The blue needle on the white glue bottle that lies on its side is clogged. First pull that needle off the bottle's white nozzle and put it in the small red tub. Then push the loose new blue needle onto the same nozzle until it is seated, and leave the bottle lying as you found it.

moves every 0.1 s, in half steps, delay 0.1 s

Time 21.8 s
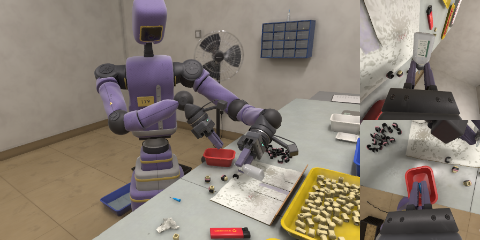C518 R530581438560578480465503406005e448561452 L536581400440550437463413467016e552564485

R498498508497496503500
hold
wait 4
R498500501
hold
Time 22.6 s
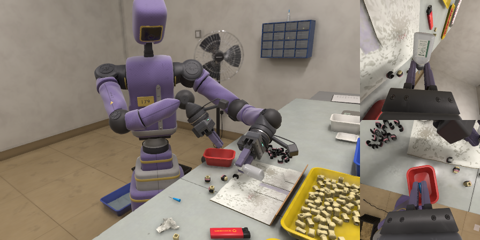C518 R530581439558579480467500406005e449561452 L536581400440550437463413467016e552564485

hold
R498498501
hold
R499500502
R502506501
R502516499500498500500
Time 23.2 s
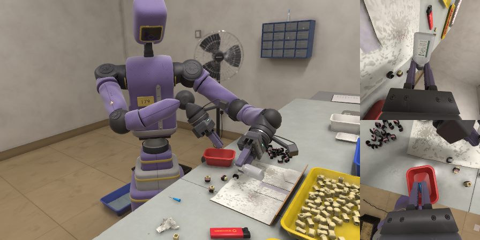C518 R530582439558579480467500406005e449561452 L536581400440550437463413467016e552564485

R502528499
R503536497500498500500
R501534498
R498528501
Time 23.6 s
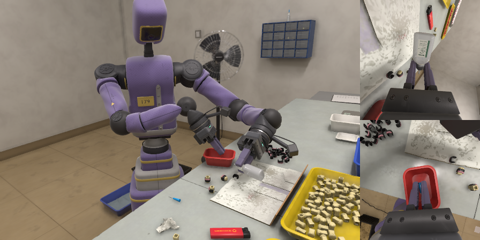C518 R531588438559579481468500405005e449563453 L536581400440550437463413467016e552564485

R498520501
R498512501500500500514
R497504503500500500507
hold
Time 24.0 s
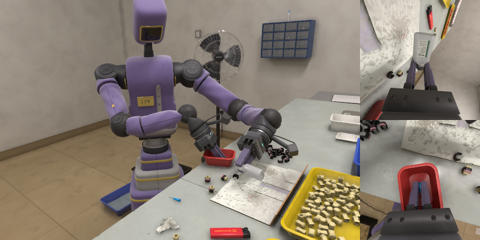C518 R532593438559579481469500405005e449564454 L536581400440550437463413467016e552564485

hold
hold
hold
R498486501
R497472503
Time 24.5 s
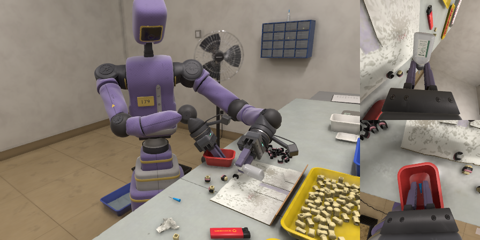C518 R532593438559579481469500405012e449565455 L536581400440550437463413467016e552564485

R495454503
R490442497498500499504
R470450474497506495500
R448466449495510490500
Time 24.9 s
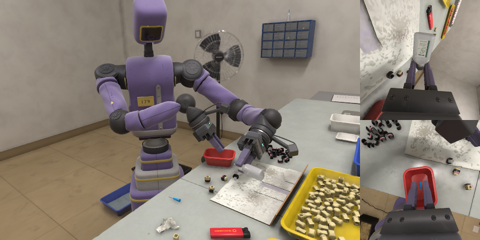C518 R530583436559578480468500405012e449561452 L536581400440550437463413467016e552564485

R434484433493512488500
R430498427494514486500
R428504425492516485500
R428504425492516485500
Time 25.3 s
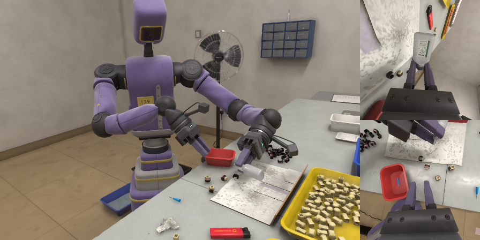C518 R516580421564571470459499409016e435562449 L536581400440550437463413467016e552564485

R430504427492516485500
R430504427491516487504
R431504430491514487500
R436504435493512488500
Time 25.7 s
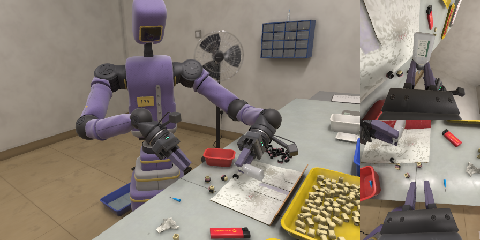C518 R500581404567562459448499415016e422564450 L536581400440550437463413467016e552564485

R452512444495512490500
R470520454494510492500
R492524471
R509526484499502498500
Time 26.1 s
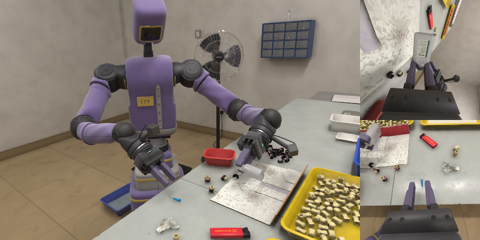C518 R491585391568555451442500419020e416565452 L536581400440550437463413467016e552564485

R513520491
R509512498500500500503
hold
hold
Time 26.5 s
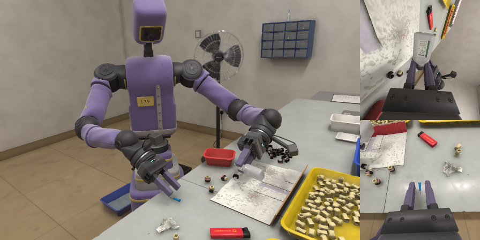C518 R494589389568554451442500419022e420566451 L536581400440550437463413467016e552564485

R499498502500500500494
hold
R499498504
hold
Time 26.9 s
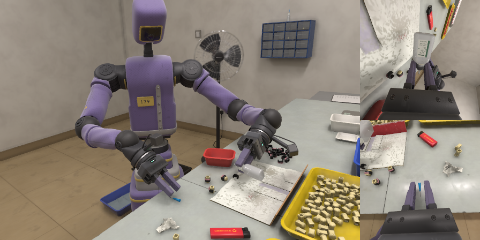C518 R494589389568554451442500419017e420565451 L536581400440550437463413467016e552564485

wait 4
R499496504
hold
hold
hold
R503506503500502500503
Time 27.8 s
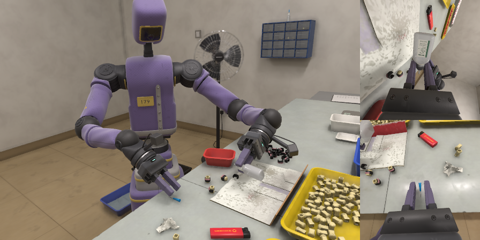C518 R494589389568554451442500419017e420565451 L536581400440550437463413467016e552564485

R506514502500502500497
R506516502
R506518502
R503514503
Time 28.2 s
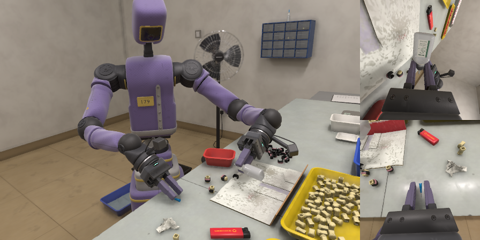C518 R496592389568555451441500419014e422566452 L536581400440550437463413467016e552564485

R499508504
hold
hold
R495498503
R493498502500502500485
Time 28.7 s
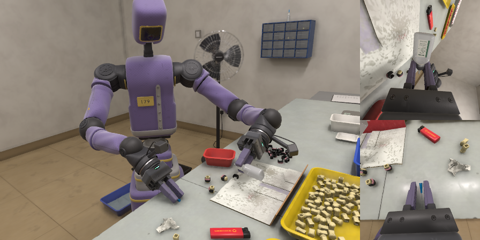C518 R496594389568554451441500419014e423567452 L536581400440550437463413467016e552564485

hold
R496498505500500500500
R499498504
hold
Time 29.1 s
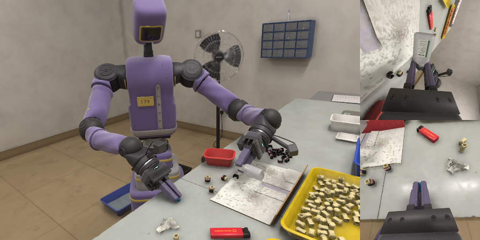C518 R495594389567554450440500420005e423567452 L536581400440550437463413467016e552564485

hold
hold
R496488505
R496474507
R493456508
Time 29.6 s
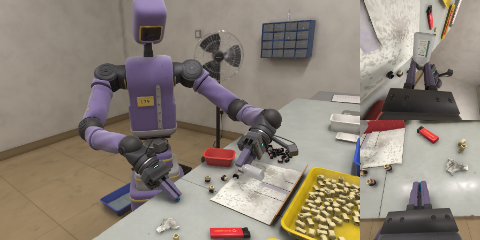C518 R495592389567555450440500420005e423567452 L536581400440550437463413467016e552564485

R496442513503500497500
R511446526514504489500
R531458536522506483500
R544476540525506480500
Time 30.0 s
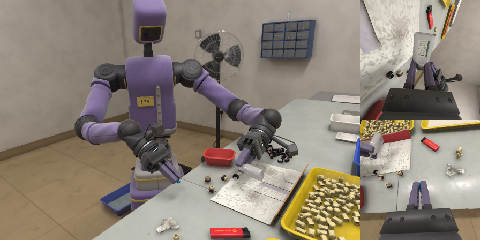C518 R497582393569554452439509421005e420565451 L536581400440550437463413467016e552564485

R549490538525508478500
R551494538525508478500
R549494539525508478500
R547494539525508478500
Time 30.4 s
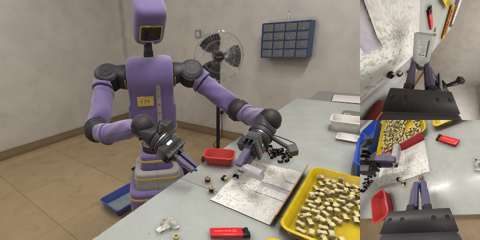C518 R508579401575552459438534429005e427568452 L536581400440550437463413467016e552564485

R547492537527508479500
R546492535525508480500
R545494532522506482500
R545496526520506483500
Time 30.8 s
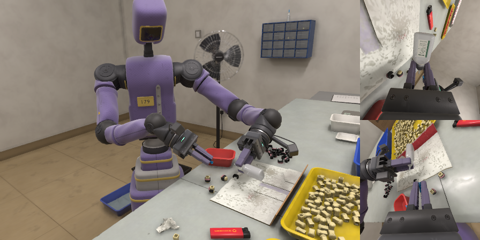C518 R520578408580547463441556442005e435571456 L536581400440550437463413467016e552564485

R544496513517506486500
R536498498511502493500
R527500487503500497500
R517500486
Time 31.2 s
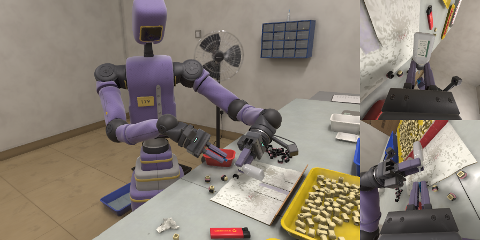C518 R529578409583544466444567450005e443570457 L536581400440550437463413467016e552564485

R507502490
R501500496
hold
hold
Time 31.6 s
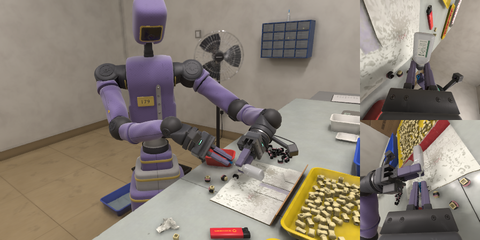C518 R531579407583544466445567450005e447568456 L536581400440550437463413467016e552564485

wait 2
R501498498
R502498494
R502498494
R503496497
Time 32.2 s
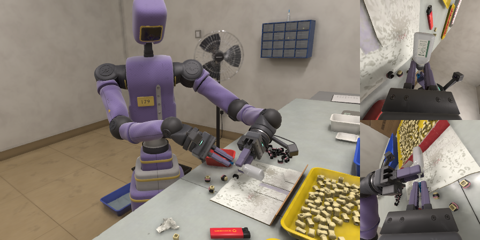C518 R532579406583544466445567450005e447567456 L536581400440550437463413467016e552564485

R502496499
R503496497
R504496495
R504496495
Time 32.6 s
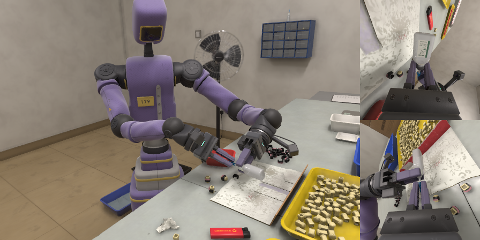C518 R533579405583544466445567450005e449566455 L536581400440550437463413467016e552564485

R503496497 L494498505
R502496499
hold
R500496500
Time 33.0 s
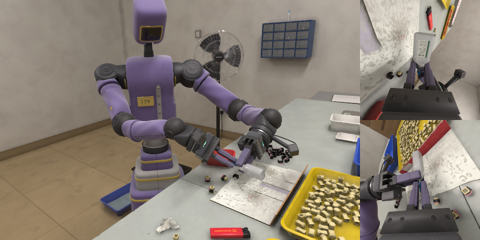C518 R534579404583544466445567450005e450564455 L536580400440550437463413467016e552564485

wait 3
R500496500
hold
hold
R497496503
R496498507
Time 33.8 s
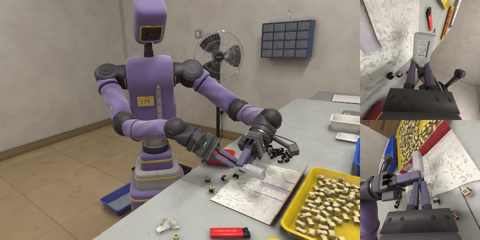C518 R534579404583544467445567450005e451564455 L537580400441549437463413467016e552564485

R494498507
R493496508
hold
hold
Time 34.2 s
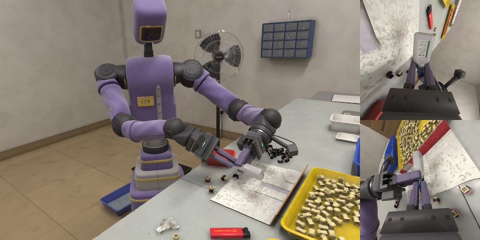C518 R533579404583544466444567450005e450565455 L536580400440550437463413467016e552564485

hold
R496498505500500500514
R496496505500500500509
hold
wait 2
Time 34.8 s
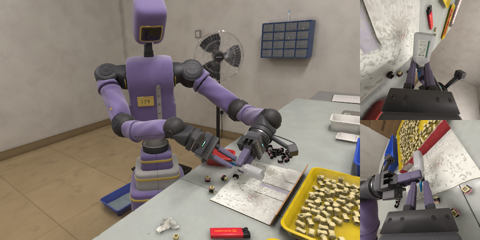C518 R533579404583544466444567450014e450565455 L536581400440550437463413467016e552564485

hold
R491496508
R481494513501500498504
R468484518500500500500 L497498503501500498500
R453472519496498505500 L497500503502502494500
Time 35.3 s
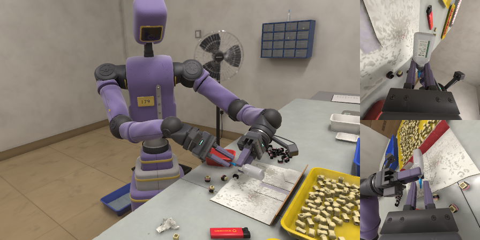C518 R531578406583544466445567451018e448567456 L536581400440550437463413467016e552564485

R446470520490494512500 L495500503503506488500
R450476521484490518500 L496502501505510483500
R458482521481488523503 L498504501509512478500
R465486519477488527500 L497506503510514474500
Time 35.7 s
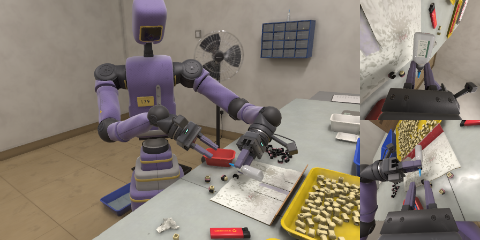C518 R520572410580549465441556442021e438569454 L536582400442558443452419466016e552562483

R468486516477488527500 L497508503510516472500
R469488514477488527500 L495506503513518470500
R473490515481488523500 L496506501513518469500
R477490514484490520500 L496506501511516470500
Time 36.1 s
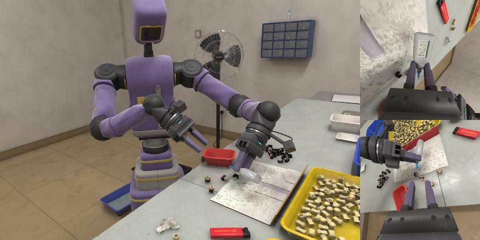C518 R513570413572558463437532429021e432566451 L535584400450575456432435467016e551558477

R480492511486492519503 L498506501511516470500
R483494509489494516500 L498506501511518470500
R489496509491496510500 L499504502511518470500
R492496506494496505500 L497504503513518470500
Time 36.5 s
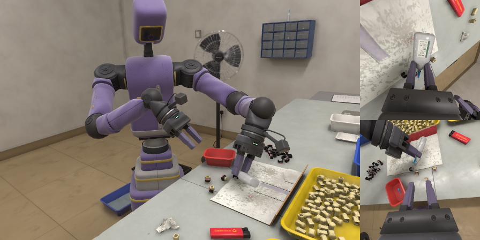C518 R510569415567563460438517423024e430563449 L535586399464588469415455472016e548553470

L497504503513516470500
R497498503499500502500 L497504503511516470500
L497506503511518470500
L499506502510516472500
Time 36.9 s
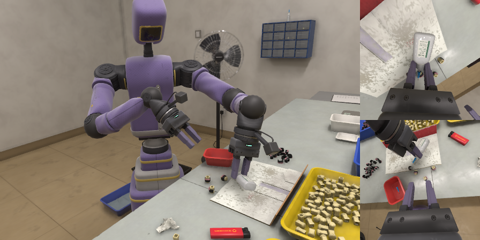C518 R509568415566564460439514422024e429563449 L535587399482597482404479481016e544549465

R498498501 L499506502510514474500
L499506504509514478500
L499508504506512481500
L499514504505508485500
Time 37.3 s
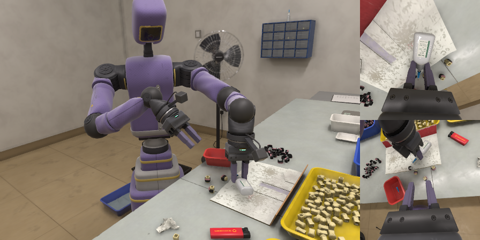C518 R509568415566564460439514422024e429562449 L536589399499600491400498492016e539547460

L499516504503504490500
L499512504502502494500
L498510506501502496500
L496508505
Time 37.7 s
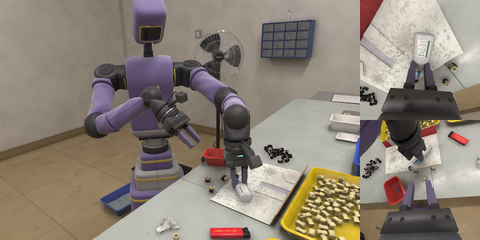C518 R509568415566564460439514422024e429562449 L536593398506600493400505495016e536547459

L496504505
hold
hold
L498498506500500500515
L496498505500500500510
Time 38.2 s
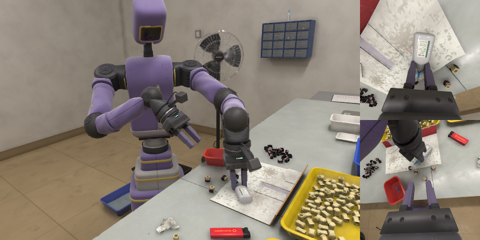C518 R509568415566564460439514422024e429562449 L536594398506600493400506495016e536548459

hold
hold
hold
hold
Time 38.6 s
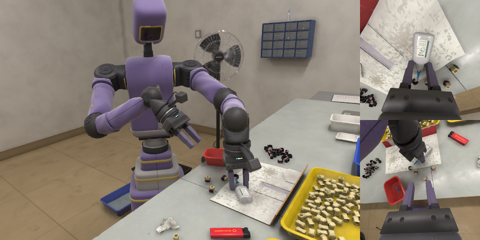C518 R509568415566564460439514422024e429562449 L536594398506600493400506496026e536548459

L498496506
L498486506
L498474506498500501503
L500462508491498503500
L504454514484496504505
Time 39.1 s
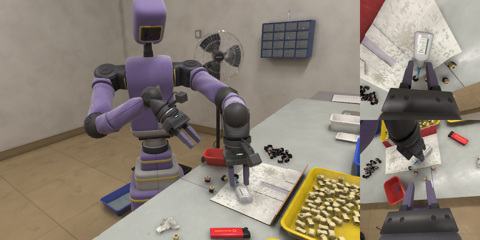C518 R509568415566564460439514422024e429562449 L536591398505599491400505495026e537547459

L507454519475496505500e550502536
L508458521469494507500e557506548
L508462523466494509500
L506464523468496509504
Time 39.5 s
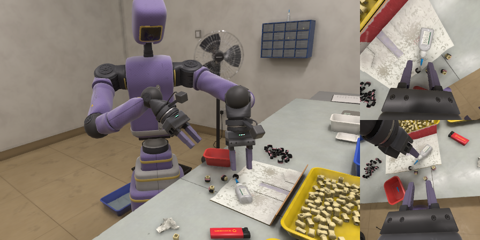C518 R509568415566564460439514422024e429562449 L538581402502596471400499491031e549548468

L503468518472496509500
L502472515477496506500
L502476513482496505500
L503482511484498504500
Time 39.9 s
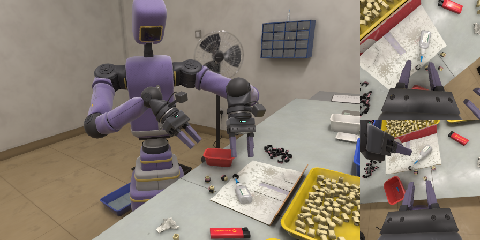C518 R509568415566564460439514422024e429562449 L539574406498588452401492489035e557549478

L502488507489498503500
L501492504
L497494503498500501500
L497496503
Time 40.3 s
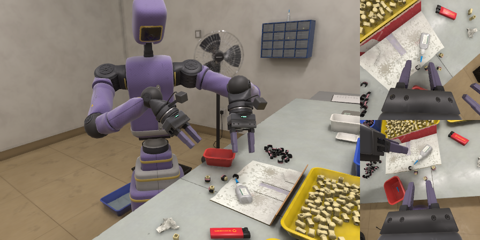C518 R509568415566564460439514422024e429562449 L540572407497584446401489488035e560549483

hold
hold
hold
hold
L498498501
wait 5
L499500502
hold
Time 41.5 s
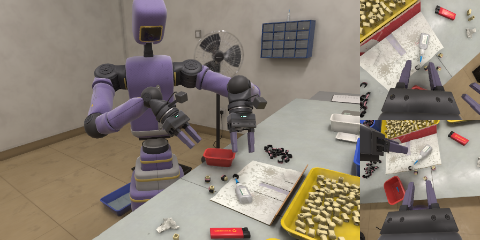C518 R509568415566564460439514422024e429562449 L540572406497584446401489488035e560548483

L498498501
hold
hold
hold
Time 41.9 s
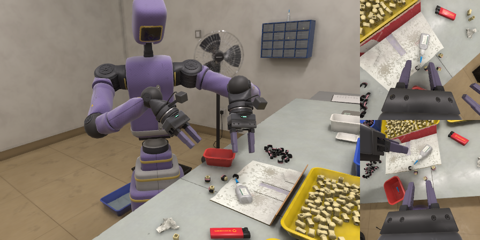C518 R509568415566564460439514422024e429562449 L540572406497584446401489488035e560549483

hold
hold
hold
hold
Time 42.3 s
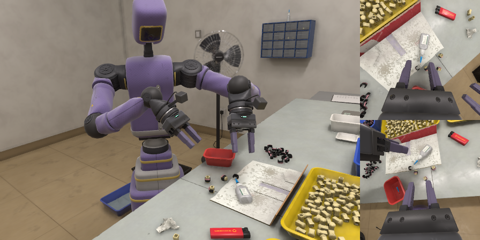C518 R509568415566564460439514422024e429562449 L540572406497584446401489488035e560549483

done
